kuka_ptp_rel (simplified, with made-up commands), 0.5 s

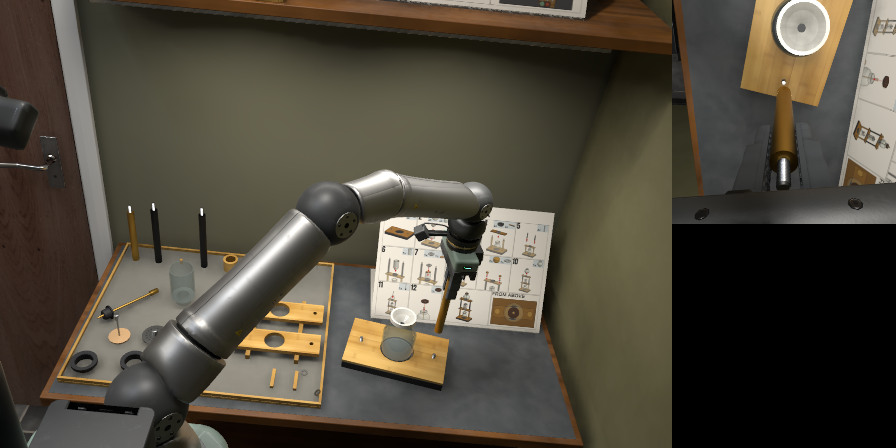R joints 44 53 -9 58 8 69 -150, 489 -503 1015, 0 1 -100, 99 14 0, 18. Torso joints 585. Base. Camera -552 -232 1910, 81 -1 -59, 4 -100 8

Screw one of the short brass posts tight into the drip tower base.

PTP_REL {A1 -0.36, A2 3.58, A3 -0.85, A4 1.87, A5 1.48, A6 -5.28, A7 -1.00}
GRIP(12.8)
